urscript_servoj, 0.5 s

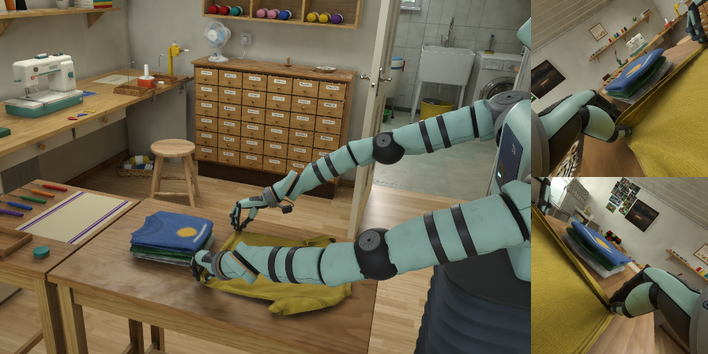R joints 73 16 -118 20 48 12 79, 713 -124 20, 29 26 -92, 90 25 36, 0, tips 8 32 105, 17 40 104, 3 45 106. L joints 60 18 -48 27 93 -15 -22, 711 133 20, 30 -26 -92, -90 23 -36, 0, tips 12 -30 105, 19 -42 105, 4 -42 106. Torso joints 289. Base. Camera 326 972 689, 25 -88 -40, -95 -30 5
servoj([1.2817, 0.2801, -2.0682, 0.3423, 0.8370, 0.2163, 1.3726]) # right
rq_move(255) # right
set_thumb([0.008, 0.032, 0.105]) # right
set_index([0.017, 0.040, 0.104]) # right
set_middle([0.003, 0.045, 0.106]) # right
servoj([1.0474, 0.3105, -0.8306, 0.4660, 1.6211, -0.2569, -0.3793]) # left
rq_move(255) # left
set_thumb([0.012, -0.030, 0.105]) # left
set_index([0.019, -0.042, 0.105]) # left
set_middle([0.004, -0.042, 0.106]) # left
set_torso([0.289])
set_base([0.000, 0.000, 0.0000])

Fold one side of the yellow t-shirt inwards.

servoj([1.2866, 0.3729, -1.8809, 0.4984, 0.8685, 0.1330, 1.2048]) # right
rq_move(114) # right
set_thumb([0.013, 0.011, 0.104]) # right
set_index([0.018, 0.068, 0.106]) # right
set_middle([0.003, 0.068, 0.105]) # right
servoj([1.0470, 0.3720, -0.9058, 0.5643, 1.5174, -0.2711, -0.1753]) # left
rq_move(117) # left
set_thumb([0.013, -0.011, 0.105]) # left
set_index([0.018, -0.067, 0.105]) # left
set_middle([0.004, -0.067, 0.105]) # left
set_base([0.000, 0.000, -0.0001])
